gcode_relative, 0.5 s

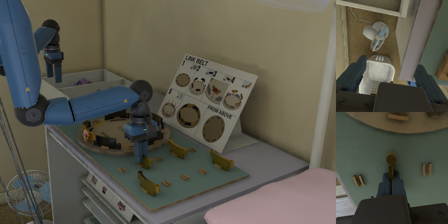R 419 -295 37, 0 0 -100, 100 0 0, 7. L 418 467 123, 0 0 -100, 0 -100 0, 94. Base. Camera -216 -1350 648, 54 77 -34, 82 -57 2

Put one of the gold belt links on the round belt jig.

T1 G91 G1 X-0.5 Y-0.2 Z36.9 A0.0 B0.0 C0.0 S0.1
